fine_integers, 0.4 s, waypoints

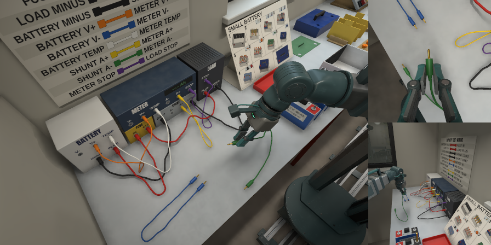R 479 -403 175, 34 -16 -93, -43 -90 0, 11. Base. Camera 789 -233 700, -33 -51 -80, -79 61 -6
47898,-40298,17473,29312,-6676,5664,1085,0,0,0

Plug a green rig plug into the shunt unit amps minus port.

50267,-53717,21571,26051,-13283,5011,0,2,-4,-6
